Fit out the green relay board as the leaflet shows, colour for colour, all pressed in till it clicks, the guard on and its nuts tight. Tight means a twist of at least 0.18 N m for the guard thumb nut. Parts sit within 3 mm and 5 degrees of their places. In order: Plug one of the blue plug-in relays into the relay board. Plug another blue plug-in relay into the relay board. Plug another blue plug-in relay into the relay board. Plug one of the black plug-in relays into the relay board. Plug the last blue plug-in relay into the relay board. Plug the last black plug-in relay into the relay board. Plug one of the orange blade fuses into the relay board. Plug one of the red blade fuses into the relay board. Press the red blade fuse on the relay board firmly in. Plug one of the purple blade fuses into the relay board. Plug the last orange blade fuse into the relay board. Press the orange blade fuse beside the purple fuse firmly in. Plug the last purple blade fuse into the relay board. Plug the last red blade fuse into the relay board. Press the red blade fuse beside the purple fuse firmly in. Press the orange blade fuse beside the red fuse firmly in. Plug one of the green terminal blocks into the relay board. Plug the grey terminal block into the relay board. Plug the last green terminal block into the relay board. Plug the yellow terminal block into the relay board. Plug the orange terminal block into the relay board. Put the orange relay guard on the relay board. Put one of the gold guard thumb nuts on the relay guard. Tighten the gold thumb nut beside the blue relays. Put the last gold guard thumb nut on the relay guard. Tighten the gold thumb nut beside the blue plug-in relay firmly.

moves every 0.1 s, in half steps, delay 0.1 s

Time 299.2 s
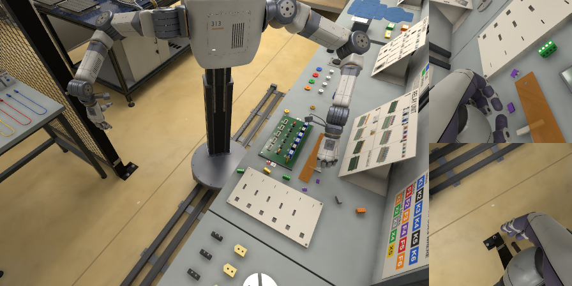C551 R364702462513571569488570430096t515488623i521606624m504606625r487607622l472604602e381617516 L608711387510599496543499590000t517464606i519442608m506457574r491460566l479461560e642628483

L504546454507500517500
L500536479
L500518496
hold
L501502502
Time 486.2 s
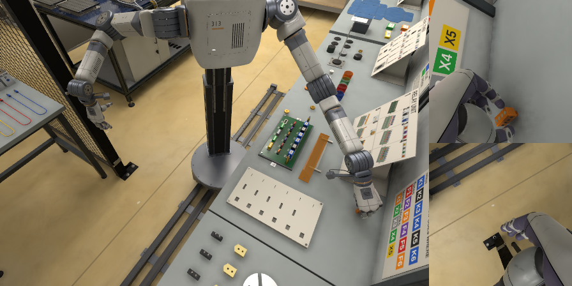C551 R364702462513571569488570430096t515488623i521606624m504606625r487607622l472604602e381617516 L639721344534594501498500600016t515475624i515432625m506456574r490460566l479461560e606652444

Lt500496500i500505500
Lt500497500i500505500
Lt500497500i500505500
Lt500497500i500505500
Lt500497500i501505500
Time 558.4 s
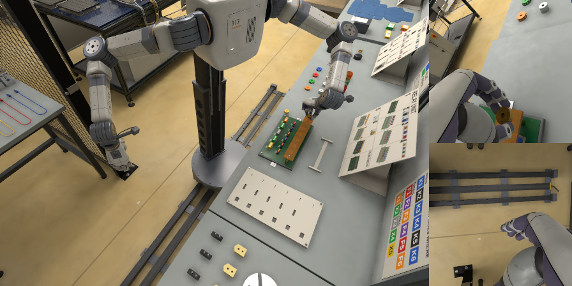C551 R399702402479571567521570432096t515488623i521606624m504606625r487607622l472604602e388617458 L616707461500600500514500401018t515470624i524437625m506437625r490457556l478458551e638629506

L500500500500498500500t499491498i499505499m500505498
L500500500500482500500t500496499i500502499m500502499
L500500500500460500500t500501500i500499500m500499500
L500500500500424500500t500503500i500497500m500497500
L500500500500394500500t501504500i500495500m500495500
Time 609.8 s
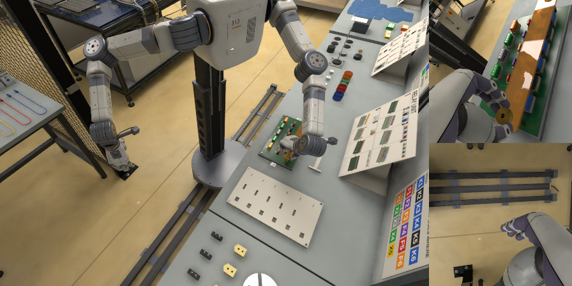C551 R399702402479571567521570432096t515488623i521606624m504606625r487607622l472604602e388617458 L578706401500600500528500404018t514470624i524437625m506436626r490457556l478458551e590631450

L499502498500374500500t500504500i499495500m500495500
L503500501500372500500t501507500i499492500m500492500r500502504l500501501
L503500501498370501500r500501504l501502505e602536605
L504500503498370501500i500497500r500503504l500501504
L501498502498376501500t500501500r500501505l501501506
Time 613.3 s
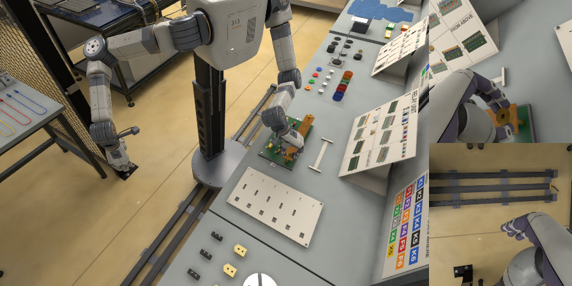C551 R399702402479571567521570432096t515488623i521606624m504606625r487607622l472604602e388617458 L577706401500600500402500522020t515472624i524437626m506437626r490460566l479461560e585669483

L500500500500554500500t501485495i499507497m500507497r500500497l501500497
L500500500498588501500t501485495i499508497r500500497e583488550
L502500499498614501500t501484495i499509498m500508497r500500497l501499497
L502500499501628502500r500500497
L500500500501632502500r500500497l500500498e614442549
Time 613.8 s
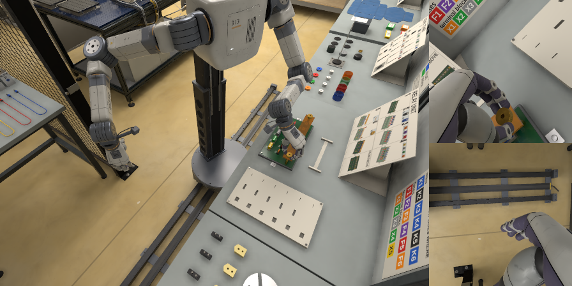C551 R399702402479571567521570432096t515488623i521606624m504606625r487607622l472604602e388617458 L577706401501600500435500576018t515471624i524438625m506438625r490460562l479460556e599667491

L499500498499630503500r500500497l500500498
L500500500499626503500
L500500500499610503500r500499497l500499498
L500500500499596503500
L502500499499590503500
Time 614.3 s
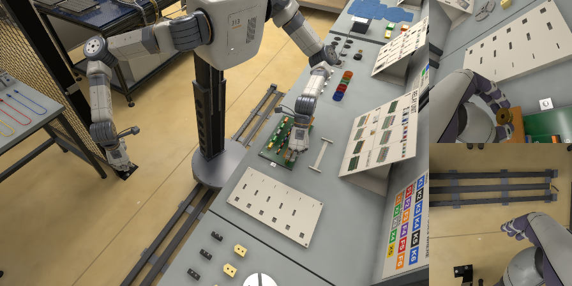C551 R399702402479571567521570432096t515488623i521606624m504606625r487607622l472604602e388617458 L577706402501600500532499595018t515471624i524438625m506438625r490459558l479459553e622651497

L502500499499588503500r499499499l500499499e519446455
L502500499501586502500
L502500499500590500500
L502500499500600500500r500498499l500500499
L502500499501610502500
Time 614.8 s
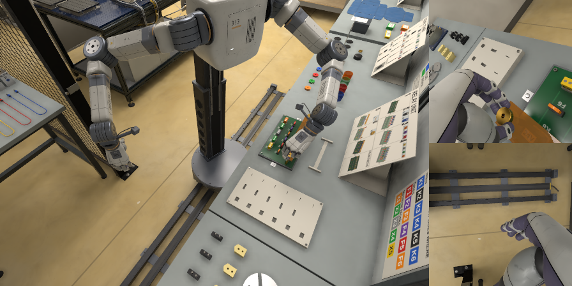C551 R399702402479571567521570432096t515488623i521606624m504606625r487607622l472604602e388617458 L578706401501600500588500547018t516470624i524438626m506438625r490458556l478458551e625640487

L501502497503620501500
L501500497502626499500
L499500498502630499500e404464386
L500502500502630499500
L500500500502632499500
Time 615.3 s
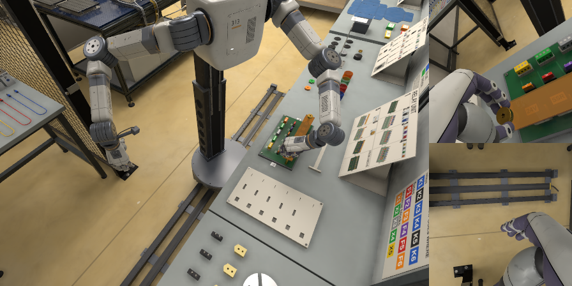C551 R399702402479571567521570432096t515488623i521606624m504606625r487607622l472604602e388617458 L578706401500600499586500448017t516470624i524438626m506438625r490457556l478458551e609636464

L500500500502626499500
L500500500503604496500
L499500498503576496500t499485496m500507498
L500500500501540497500
L500500500502516499500
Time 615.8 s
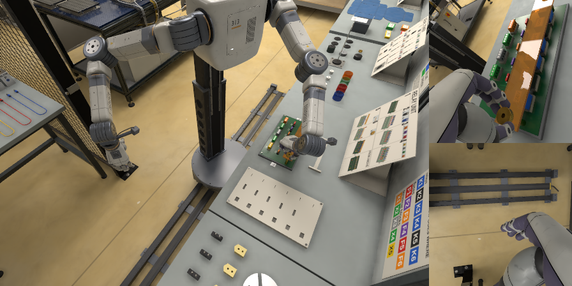C551 R399702402479571567522570432096t515488623i521606624m504606625r487607622l472604602e388617458 L577706401499600500517500401018t516470624i524437626m506438625r490457556l478458551e590631450

hold
hold
hold
L499502498499478498500t500492498i499505499m500504499e505496502
L499502498499452498500t499500500i500501500m500501500
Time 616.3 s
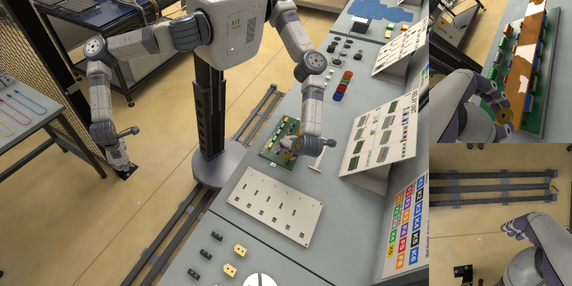C551 R399702402479571567521570432096t515488623i521606624m504606625r487607622l472604602e388617458 L577706401500600501514501401018t515470624i524438626m506438625r490457556l478458551e589630449

L500502500500416500500t500502500i500498500m500498500
L500502500498390501500t501504500i500496500m500496500
L502502499498374501500t501508500i500490499m500491499r500501502l500501501e601526570
L503500501498370501500t501508500i499490499m500492500r500504504l501503503
L501500502499370503500t500504500r500501505l501502505
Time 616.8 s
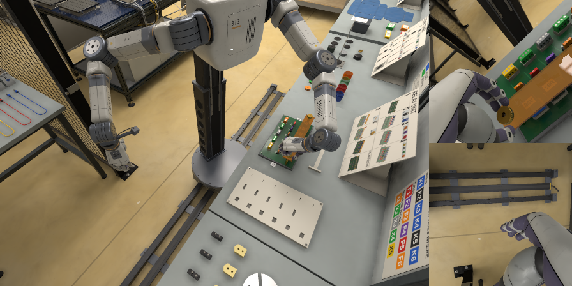C551 R399702402479571567521570432096t515488623i521606624m504606625r487607622l472604602e388617458 L577707401501600500582499443032t515477624i524430625m506430625r490458557l478459551e602634457

L501498502499370503500i500498500r500501503e594530610
L500498500498374501500t500499500i500501500r500499504
L501498502498382501500l500499503
L498500501498394501500r500499503
L498500501498406501500i500501500r500500502l500500502
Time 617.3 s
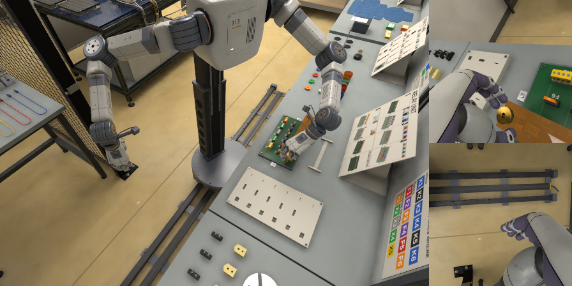C551 R399702402479571567521570432096t515488623i521606624m504606625r487607622l472604602e388617458 L578706401501600501590499543037t515479624i523427625m506427625r490458563l478460557e623640482

L498500501498414501500
L498500501498416501500r500501501l500500501e507520542
L498500501498416501500r500501501l501500501
L498500501500414500500
L500500500500404500500r500501501
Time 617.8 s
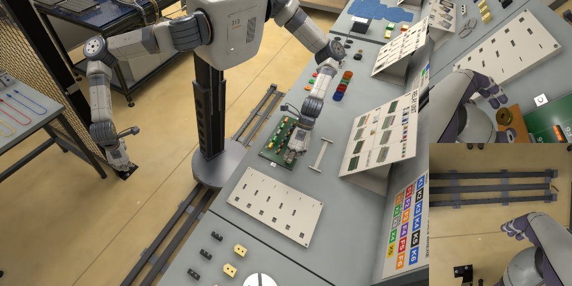C551 R399702402479571567521570432096t515488623i521606624m504606625r487607622l472604602e388617458 L577706402500600500538500592036t515479624i524428625m506427625r490459565l479460559e627643494

L499500498499390498500
L499500498499380498500
L501500497499372498500
L500500500502370499500e389560449
L500502500502368499500
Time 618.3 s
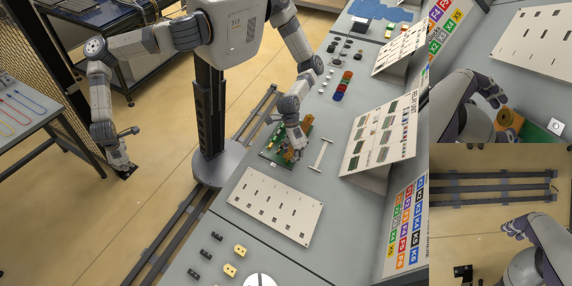C551 R399702402479571567521570432096t515488623i521606624m504606625r487607622l472604602e388617458 L577706401499600499446500584036t515479624i524428625m506427625r490460566l479460559e611661495

L498500501503382496500e394526433
L497502502503410498500
L497500502503442498500
L499502503502472499500
hold
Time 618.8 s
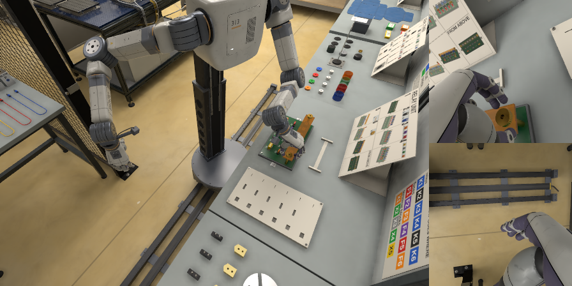C551 R399702402479571567521570432096t515488623i521606624m504606625r487607622l472604602e388617458 L577706401500600499403500522036t515479624i524428625m506427625r490460566l479460559e589668483

hold
L498500501
Lt500495500i500504500m500506500
Lt500489500i500510500m500511500
Lt500495500i500505501m500505500
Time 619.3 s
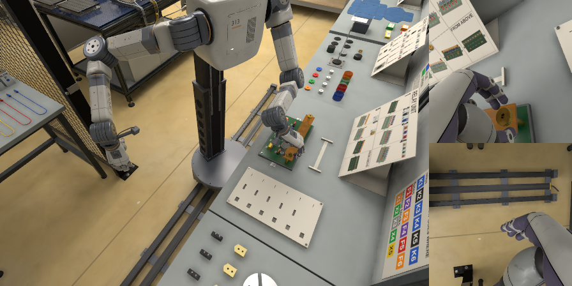C551 R399702402479571567521570432096t515488623i521606624m504606625r487607622l472604602e388617458 L577706401500600500402500521031t515476624i524430625m506431626r490460566l479460559e587668482

Lt500495499i500502500m500502499r500500499
Lt500490498i499503499m500504498r500500497l500500498
Lt501489497i499504498m500505498
L500500500500504500500t501489497i500504499m500506498r500500497l501500497
L502500499500522500500t501489497i500504499r500500497
